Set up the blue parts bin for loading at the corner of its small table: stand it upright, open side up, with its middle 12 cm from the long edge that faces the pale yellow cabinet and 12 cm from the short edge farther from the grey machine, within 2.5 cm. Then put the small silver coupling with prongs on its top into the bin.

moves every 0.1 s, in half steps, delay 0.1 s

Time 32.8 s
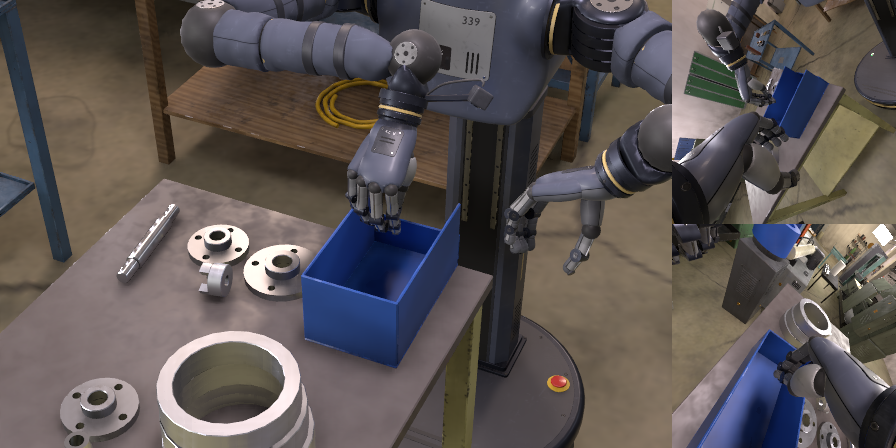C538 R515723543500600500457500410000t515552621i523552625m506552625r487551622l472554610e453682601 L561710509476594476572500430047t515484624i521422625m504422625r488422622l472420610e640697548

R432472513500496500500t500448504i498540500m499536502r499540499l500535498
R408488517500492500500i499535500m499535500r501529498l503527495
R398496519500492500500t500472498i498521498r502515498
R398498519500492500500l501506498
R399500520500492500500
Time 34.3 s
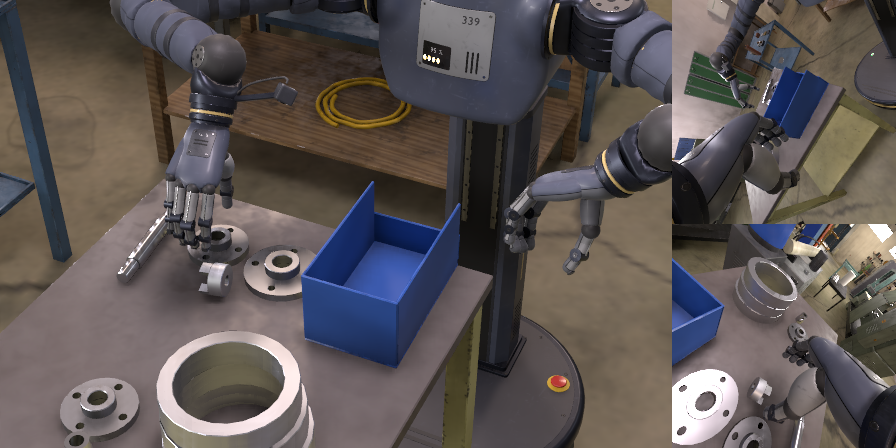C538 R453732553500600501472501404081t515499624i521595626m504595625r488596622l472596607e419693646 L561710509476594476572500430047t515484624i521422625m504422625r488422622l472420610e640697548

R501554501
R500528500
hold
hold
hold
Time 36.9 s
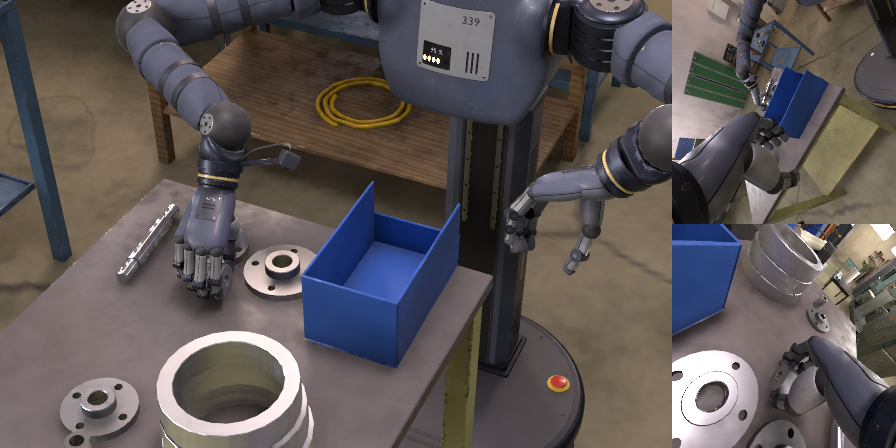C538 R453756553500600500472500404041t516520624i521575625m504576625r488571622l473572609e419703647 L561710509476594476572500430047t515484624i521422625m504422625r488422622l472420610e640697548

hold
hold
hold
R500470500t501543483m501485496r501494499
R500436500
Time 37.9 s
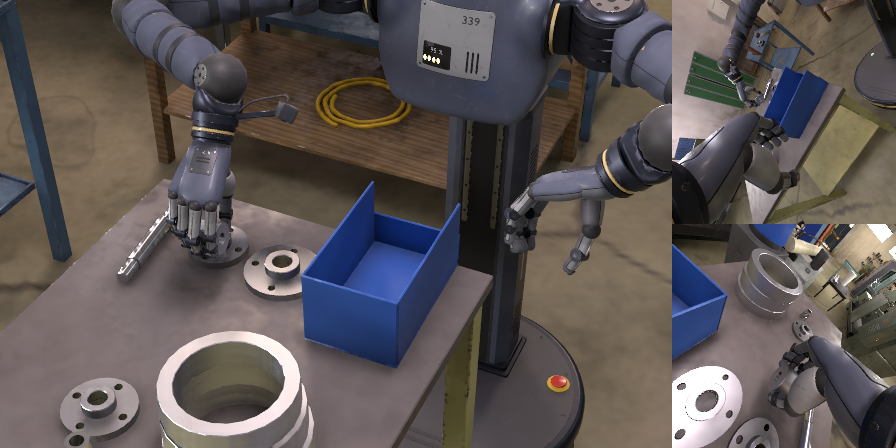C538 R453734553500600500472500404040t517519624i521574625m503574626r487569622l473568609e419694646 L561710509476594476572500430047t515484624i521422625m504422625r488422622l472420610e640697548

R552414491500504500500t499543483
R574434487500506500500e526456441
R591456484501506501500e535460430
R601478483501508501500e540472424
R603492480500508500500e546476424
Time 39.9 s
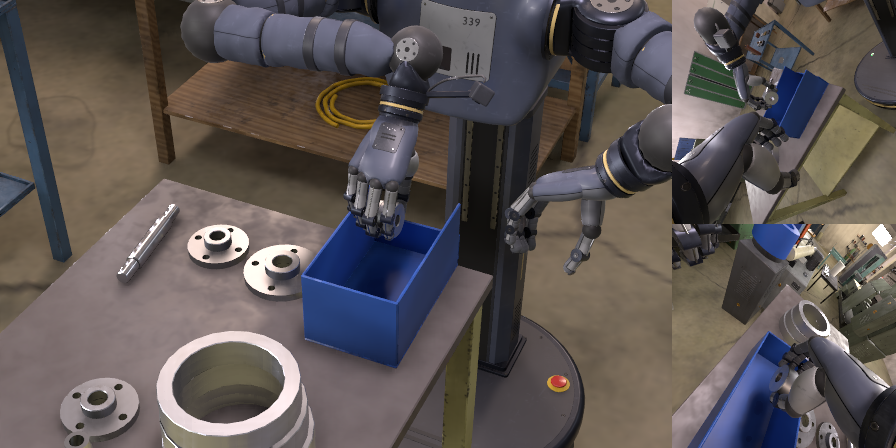C538 R515723543500600500457500410040t514519624i521573625m503574626r487570622l473568609e453681601 L562710509476594476572500430047t515484624i521422625m504422625r488422622l472420610e640697548

R500580500500498500500
R500584500
R503580500500498500500
R501570501
R500558500
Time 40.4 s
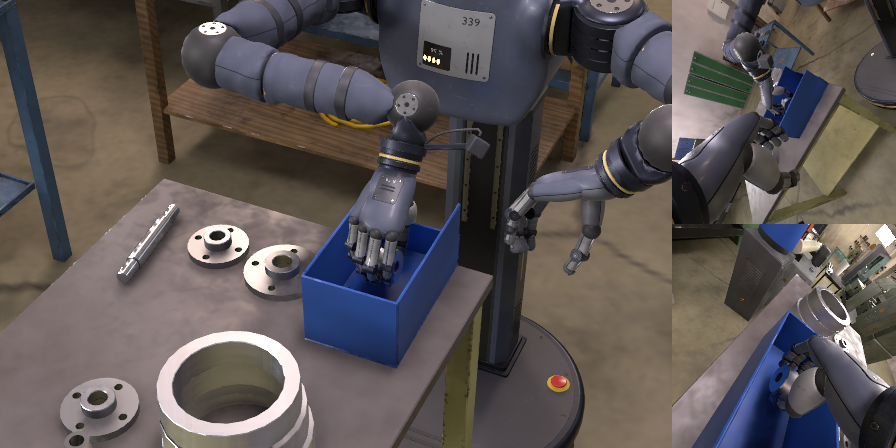C538 R515744543500600500459500409040t514519624i521573625m503574626r487570622l473568609e452691601 L561710509476594476572500430047t515484624i521422625m504422625r488422622l472420610e640697548

R500544500
R500530500
R501516501
Rt502543484i500475493r501491497
hold
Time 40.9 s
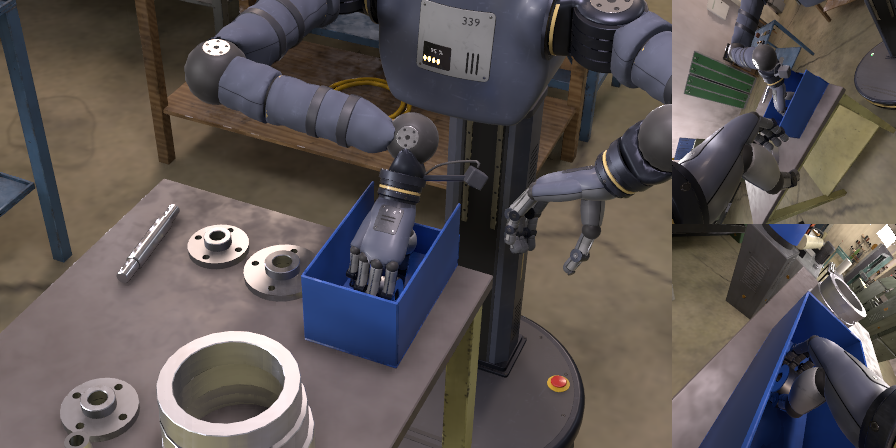C538 R515755542500600500459500409040t514519624i521573625m503574626r487570622l473568609e453697601 L561710509476594476572500430047t515484624i521422625m504422625r488422622l472420610e640697548

R499498501
hold
hold
R500500500t501523495i498488498m501492498r501496499
Rt500499500i500503500m500499500r500501500
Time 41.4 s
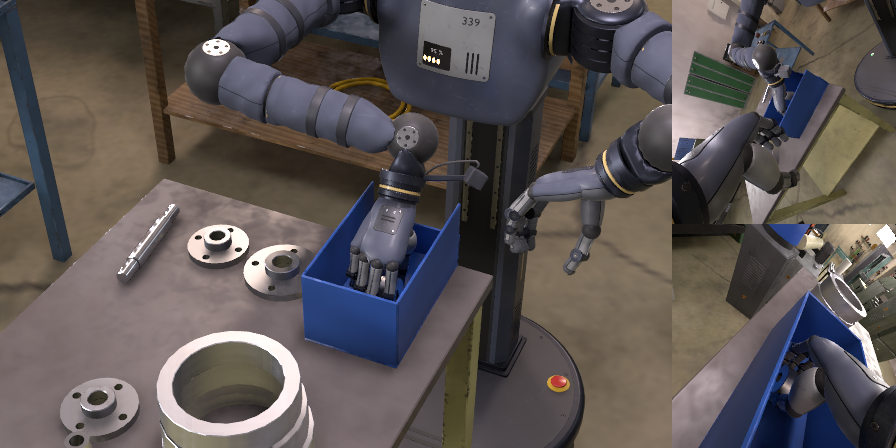C538 R515755543500600500459500409038t514520624i523570625m503575626r487569622l473568609e453697601 L561710509476594476572500430047t515484624i521422625m504422625r488422622l472420610e640697548

Rt499494500i501514502m501498499r500501500l500502500
Rt499493500i501513502m501499499r500503500l500503500
Rt500495500i500508501m501502499r500505500l500505500
Rt500491500i499508500m500507499r500510500l500512500
Rt501487500i499514500m500514500r501514500l500519500
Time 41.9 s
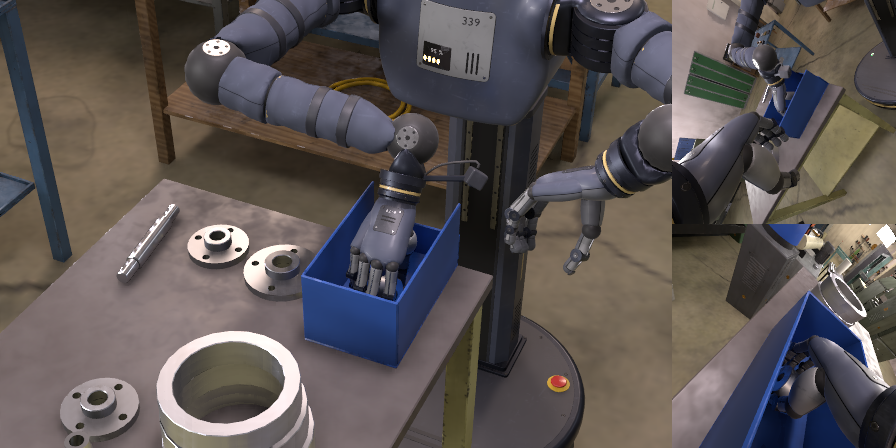C538 R515755543500600500459500409047t514516624i523576626m504578626r487574622l473571609e453697601 L561710509476594476572500430047t515484624i521422625m504422625r488422622l472420610e640697548

Rt501487500i499513500m500513500r501516500l500518498
Rt501493500i499509500m500507500r500511499
Rl500503499
hold
hold
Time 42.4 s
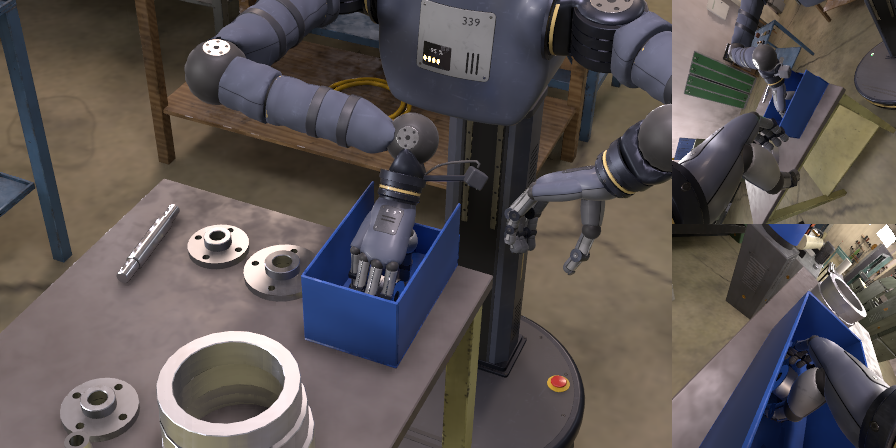C538 R515755543500600500459500409076t515501624i522592626m503592626r487592621l473591609e453697601 L561710509476594476572500430047t515484624i521422625m504422625r488422622l472420610e640697548

R500482500e500498500
R500452500i499500500
R500422500
R500400500
R500390500
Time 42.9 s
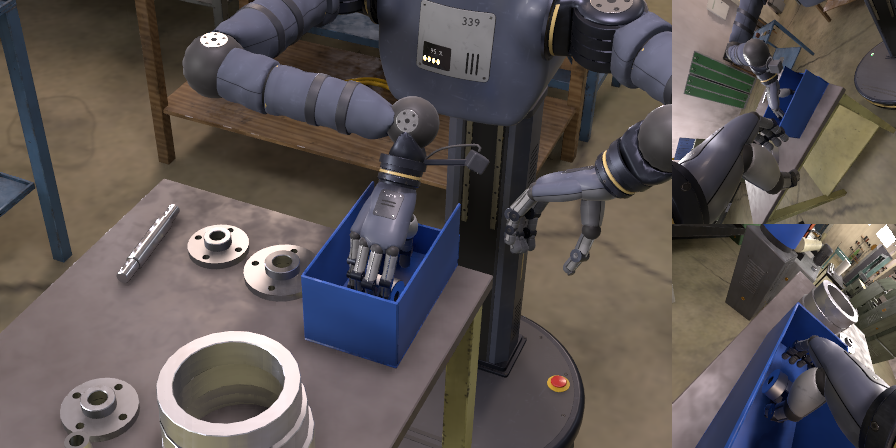C538 R515746542500600500459500409076t515501624i521592626m503592626r487593621l472593608e452693601 L561710509476594476572500430047t515484624i521422625m504422625r488422622l472420610e640697548

R500388500
R496390501
R490392504
R470404507e486458520
R440426513e461478535
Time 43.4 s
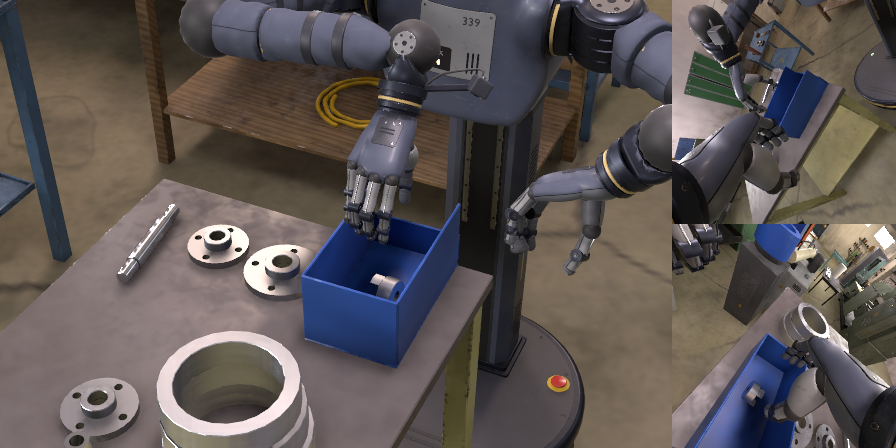C538 R514717543500600500459500409076t515501624i521592626m503592626r487593621l472593608e453677603 L561710509476594476572500430047t515484624i521422625m504422625r488422622l472420610e640697548

R423454516e450490543
R425476515
R448488509
R477496505
hold
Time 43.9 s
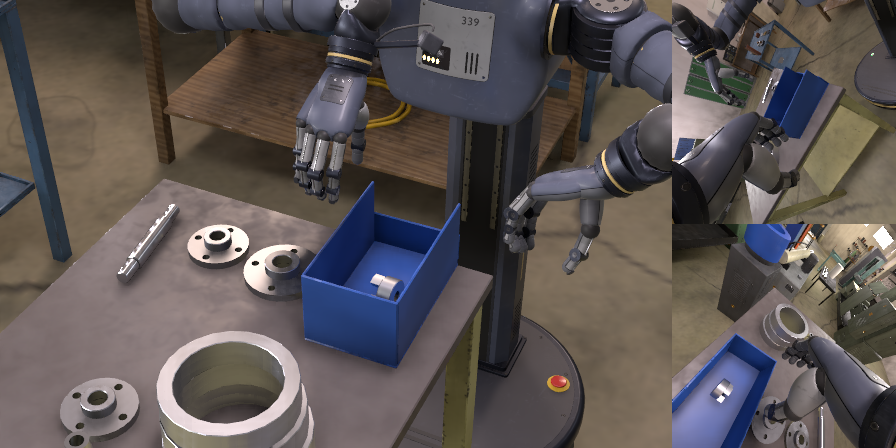C538 R498705546500600500459500409076t515501624i521592626m503592626r487593621l472593608e442674612 L561710509476594476572500430047t515484624i521422625m504422625r488422622l472420610e640697548

hold
hold
hold
hold
hold
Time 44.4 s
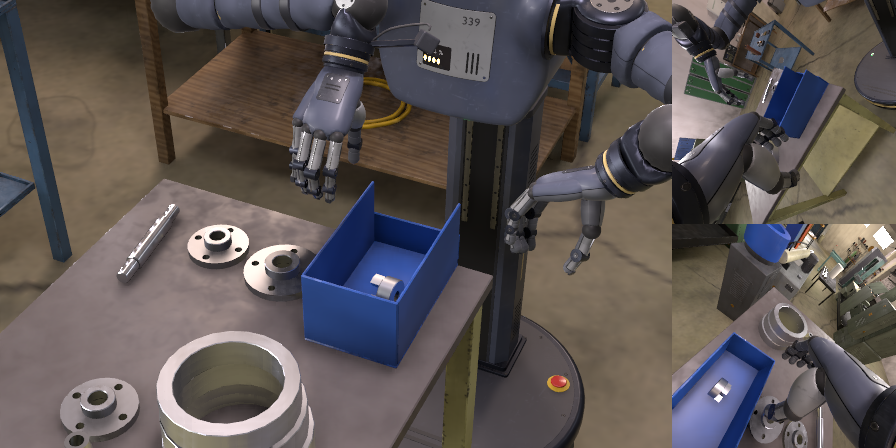C538 R497705546500600500459500409076t515501624i521592626m503592626r487593621l472593608e441674613 L561710509476594476572500430047t515484624i521422625m504422625r488422622l472420610e640697548

hold
hold
hold
hold
hold
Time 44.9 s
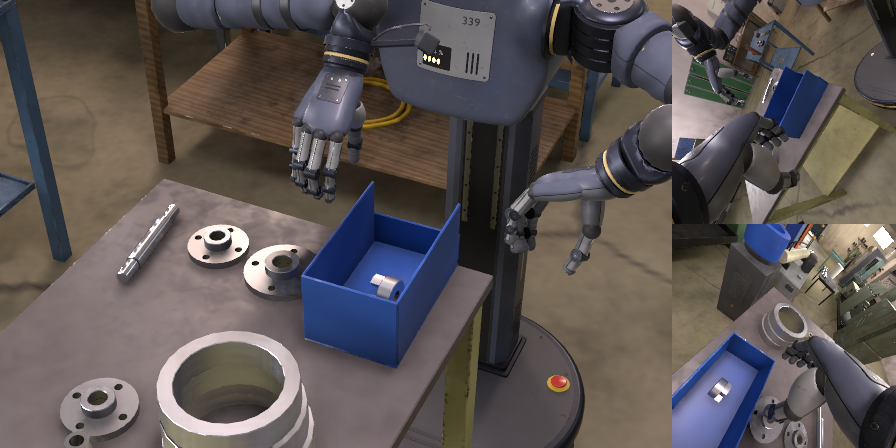C538 R497705546500600500459500409076t515501624i521592626m503592626r487593621l472593608e441674612 L561710509476594476572500430047t515484624i521422625m504422625r488422622l472420610e640697548

hold
hold
hold
hold
hold
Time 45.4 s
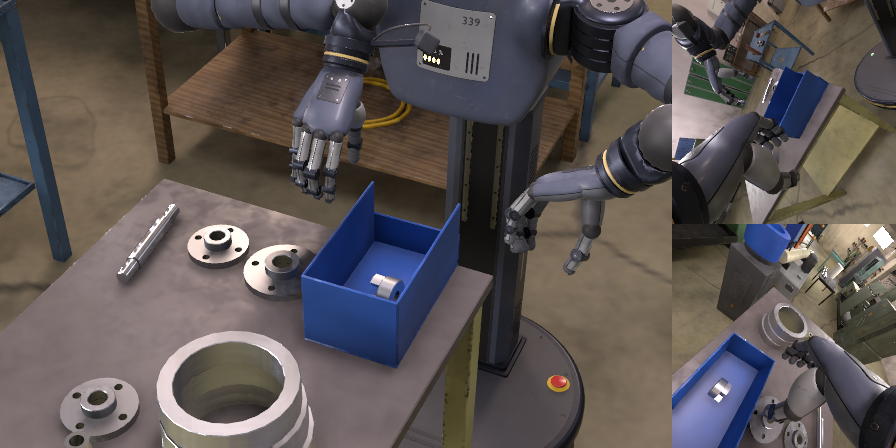C538 R497705546500600500459500409076t515501624i521592626m503592626r487593621l472593608e441674612 L561710509476594476572500430047t515484624i521422625m504422625r488422622l472420610e640697548

done
